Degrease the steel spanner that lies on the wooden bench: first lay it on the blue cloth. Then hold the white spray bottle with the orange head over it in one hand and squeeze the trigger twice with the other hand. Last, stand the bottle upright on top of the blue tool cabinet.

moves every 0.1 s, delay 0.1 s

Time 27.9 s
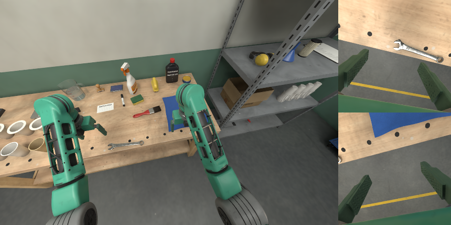C556 R518636316500600500598500521104e552609235 L401642307500600500598500521104e432612225

hold
R500500500500499500500 L501501500500501500500
R500500500500497500500 L502502500500503500460
R500500500500493500500 L504504501500507500460
R500500500500488500500e501493497 L506505501500512500460e501502500
R500500500500485500500 L509507501500516500460
R500500500500483500500e502489496 L510509501500518500460e503504498
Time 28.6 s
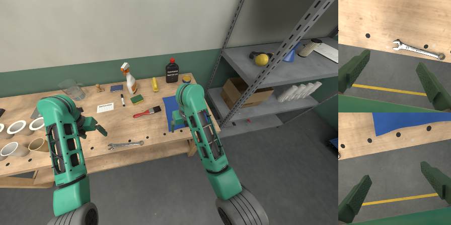C556 R518636316500600500595500531104e552607235 L402644308500600500599500511093e433613224

R500500500500481500500 L511510501500519500466
R500500500500480500500 L512510501500519500500
R500500500500481500500 L512509501500519500500
R500500500500481500500 L511510501500519500500
R500500500500481500500 L510509501500519500500
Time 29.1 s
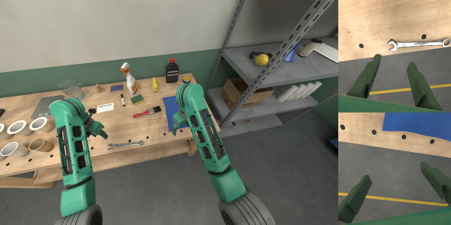C556 R518636316500600500580500560104e552604234 L408649308500600500597500478050e436615223

R500500500500481500500 L511509501500519500500
R500500500500481500500 L511509502500519500500
R500500500500481500500 L512510501500519500500
R500500500500481500500 L511510501500520500500
R500500500500481500500 L511510501500520500500
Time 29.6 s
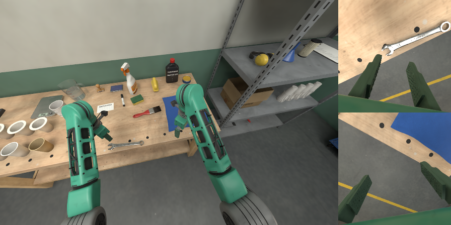C556 R518636316500600500555500584104e553602233 L413653309500600500584500446051e438617222

R500500500500481500500 L511510502500519500500
R500500500500481500500 L511510501500519500500
R500500500500481500500 L511510501500519500500
R500500500500481500500 L511510501501519500500
R500499500500481500500 L511509502501519500500
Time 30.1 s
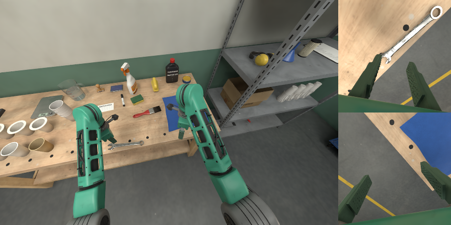C556 R518636316500600500523500597104e553601233 L419659310500600499560500420051e441618221

R500500500500481500500e501493498 L511509501500519500500e503503498
R500500500500481500500 L511510501500520500500e505503499
R500500500500481500500 L512510501500520500500e505503499
R500500500500481500500 L510513501500517500500e504502498
R500500500500482500500 L508517501500514500500
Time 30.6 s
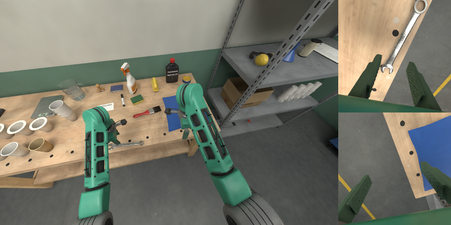C556 R518636316500600500488500599104e553598232 L425664310500600500528500404051e443620220

R500500500500483500500 L506522500500511500500
R500501499500484500500 L505525500500507500500
R500500500500487500500 L502523500
R500499500500491500500 L500518500
L500510501501500500500
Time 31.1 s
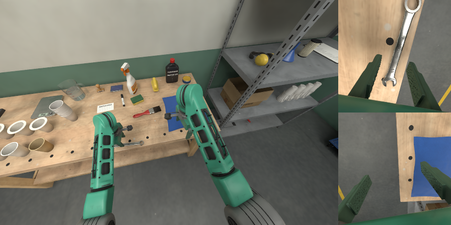C556 R518636316500600500459500591104e553597232 L428675310500600499512499401051e445621218

hold
R500501500500500500500
hold
hold
L500505498500500500503
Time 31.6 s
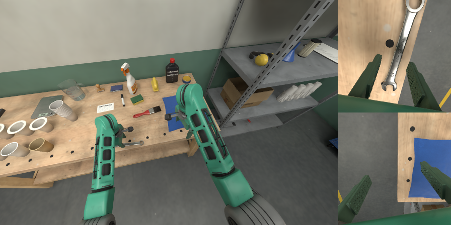C556 R518636316500600500456500590104e553597232 L428677311500600500512500401051e445622218

L501511496500500500503
L501518495500500500503
L501520497500500500503
L501517499500500500495
L500510500500500500477
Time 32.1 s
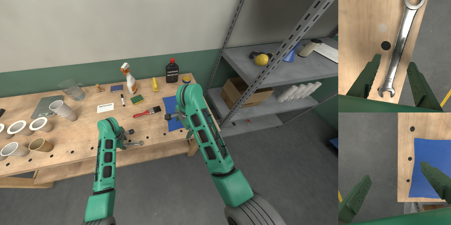C556 R518636316500600500456500590104e553597232 L428684309500600500512500401054e445623216

L500506500
L500505500
hold
L500504499500500500460
L500503500500500500460
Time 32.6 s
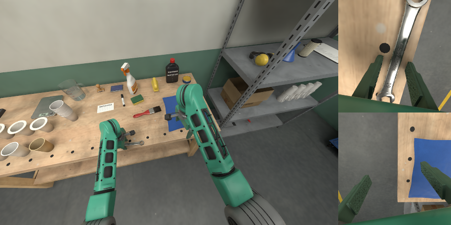C556 R518636316500600500456500590104e553597232 L428687309500600500512500401040e445623216

hold
hold
hold
hold
hold
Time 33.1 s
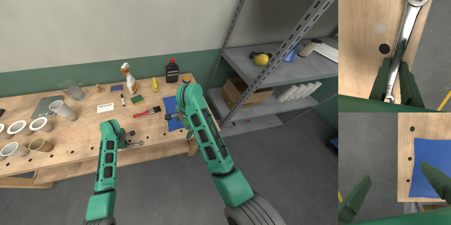C556 R518636316500600500456500590104e553597232 L428688309500600500512500401020e445623216

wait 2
R502499500500498500500 L502494500
R504497500500495500460 L504487501
R507496500500491500460 L507478503500501500500
R510495501500487500460 L511471504500502500500
R513493501500484500500 L518466505500506500500
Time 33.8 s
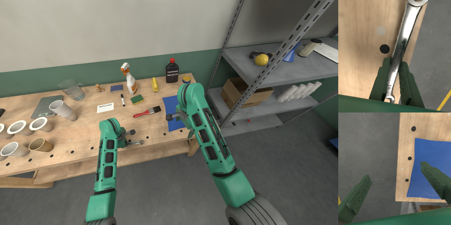C556 R520635316500600500450500587104e554596231 L430683309500600500511500401019e446623216

R514492500500482500500 L524468506500509500500
R515492500500481500462 L530473508500513500500
R515492500500481500500e505499499 L534477509499516500500
R515492500500482500500e504501499 L536480509499517500500e507493508
R514492500500481500500e504501501 L536480509500518500500
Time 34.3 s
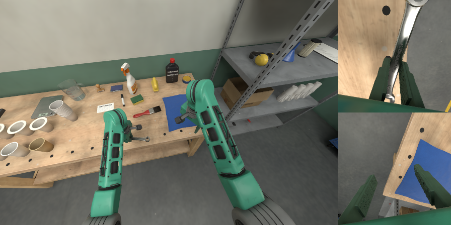C556 R527632316500600500425500566072e557594230 L443668313500600500493500400019e450620220

R515492500500481500500e504499500 L536481509500518500500e507494504
R515491500500481500500e504498500 L536480510500518500500e513489513
R515492500500481500500e504498500 L537480510499517500500e514487513
R514491501500481500500e504499501 L536479510500517500500
R515492500500481500500e504498500 L536480509500518499500e508491506
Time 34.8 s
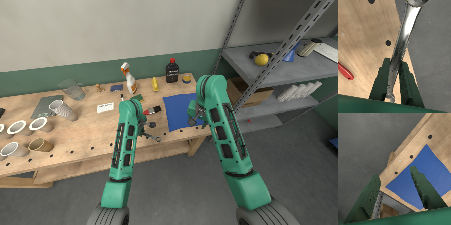C556 R535627316500600500407500537060e559593230 L462658318500600500461500408019e457615226

R515492500500481500500e504497500 L536481509500518500500e515485513
R515492500500481499500e504496500 L537481509500518500500e516482514
R514491501500481499500e504496500 L537479511500518500500e516479514
R515493500500481500500e504497500 L535481510500517500500e516480513
R515492500500482500500e504496500 L535481509500517500500e516479513
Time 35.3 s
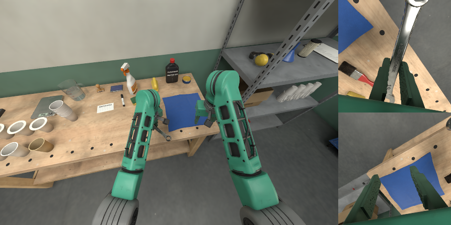C556 R543623317500600500400500503060e561592230 L481648323500600500434500425019e465607232

R514492500500483500500e504496501 L533482508500516500500e515480510
R511494500500485500500e503497501 L527485507501513500500e513482509
R508495500500489500500e502498501 L519489505501510500500e509486506
R505497500500493500500e501500502 L512493503500506499500
L506497501
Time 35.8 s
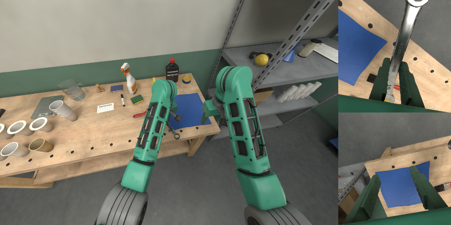C556 R549619317500600500403500475060e563591230 L496640327499600500417500445019e472597237

L501498500500501500500
R500499500
L500499501
hold
hold
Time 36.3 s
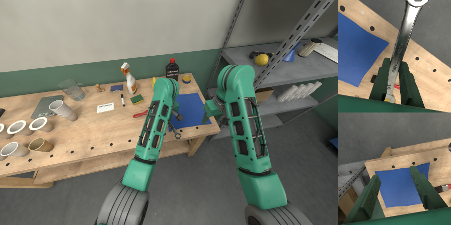C556 R550619317500600500404500472060e563591230 L498639327500600500415500447019e473596238

B503499499
B512496494
B525492488
B538488482
B549485477
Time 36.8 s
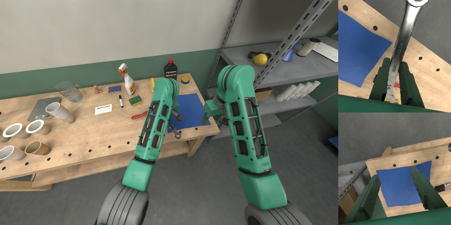C556 R550619316500600500404500472060e563591230 L498639327500600500415500447019e473596238

B556483474
B558481473
B558481473
B555482474
B549485476
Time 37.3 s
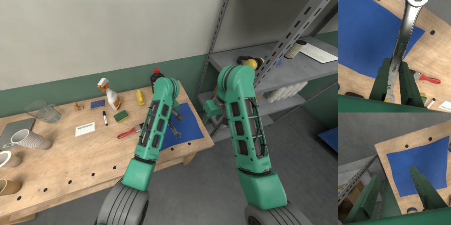C556 R550619317500600500404500472060e563591230 L498639327500600500415500447019e473596238

B539488481
B527491487
B513495494
hold
R499501498
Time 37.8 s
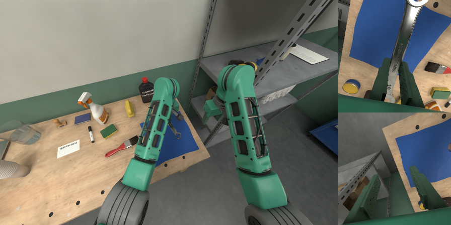C556 R550619317500600500404500472060e563591229 L498639327500600500415500447019e473596238

hold
hold
hold
hold
hold
R500502500 L500501500
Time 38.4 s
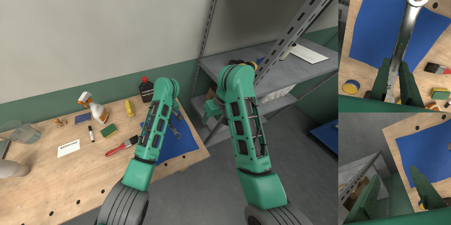C556 R550619317500600500404500472060e563591230 L498639327500600500415500447019e473596238

R500507500e500507500 L500506500e500507500
R500514500e500514500 L500514500e500515500
R500521500e500521500 L500521500e500521500
R500526500e500525500 L500525500e500523500
R500528500e500527500 L500527501e500524499
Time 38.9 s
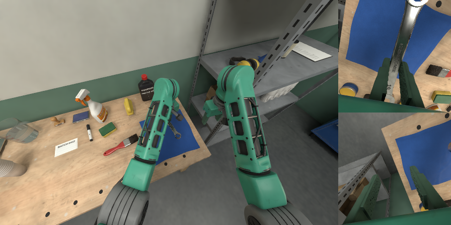C556 R550619317500600500404500472060e563590230 L498639327500600500415500447019e473595238

R500526500e500526500 L500526500e500524500
R500524500e500524500 L500523500e500523500
R500522500e500522500 L500521500e500522500
R500521500e500521500 L500520500e500521500
R500519500e500520500 L500519500e500520500
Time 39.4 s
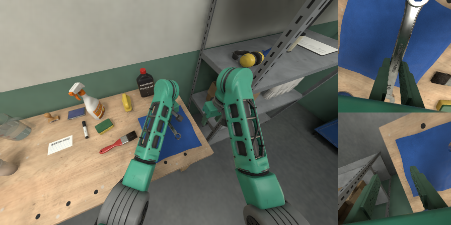C556 R550621317500600500404500472060e563591230 L498641327500600500415500447019e473595238

R500519501e500519500 L500518501e500520501
R500521500e500521500 L500521501e500521501
R500522500e500522500 L500521500e500522500
R500519500e500520500 L500519500e500521500
R500513500e500514501 L500512500e500517501
